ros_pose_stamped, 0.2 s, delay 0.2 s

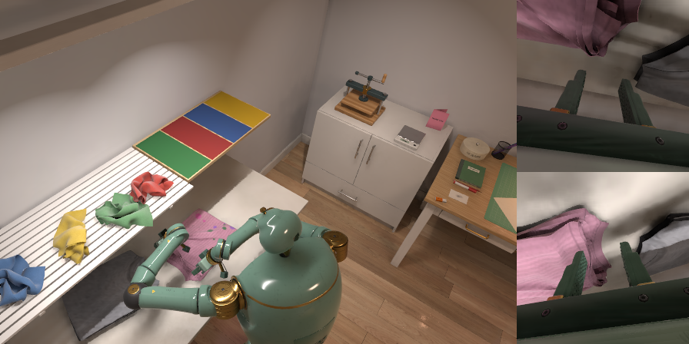R 375 233 879, 30 42 -85, -46 85 26, 44. L 575 330 878, 53 25 -81, -42 91 0, 44. Base. Camera -412 510 2302, 59 -40 -70, -49 -87 8
right_pose: {position: {x: 0.3750, y: 0.2333, z: 0.8791}, orientation: {x: -0.208, y: 0.940, z: 0.181, w: 0.202}}
right_gripper: {position: 0.0444}
left_pose: {position: {x: 0.5755, y: 0.3301, z: 0.8784}, orientation: {x: -0.207, y: 0.928, z: 0.066, w: 0.302}}
left_gripper: {position: 0.0438}
base: {forward: 0.0000, left: 0.0000, turn_left: 0.000}

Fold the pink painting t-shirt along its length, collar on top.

right_pose: {position: {x: 0.3748, y: 0.2319, z: 0.8826}, orientation: {x: -0.209, y: 0.940, z: 0.182, w: 0.199}}
left_pose: {position: {x: 0.5759, y: 0.3279, z: 0.8813}, orientation: {x: -0.207, y: 0.928, z: 0.068, w: 0.301}}
base: {forward: 0.0000, left: 0.0001, turn_left: 0.000}
